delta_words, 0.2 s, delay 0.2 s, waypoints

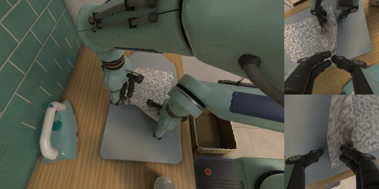R 50 560 200, -17 98 13, 43 -5 90, 49, tips 0 -36 177, 15 35 178, -15 35 178. L -89 460 271, 0 100 0, -37 0 -93, 0, tips 0 11 174, 15 -10 176, -15 -11 177. Camera 604, -4 86 51, 100 5 0

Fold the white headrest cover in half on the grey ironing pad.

R right 3 away 7 tipaway 0 close 30t500520495i500485497m500485497 L down 1 tipaway 0t500484492i500511495m500513494
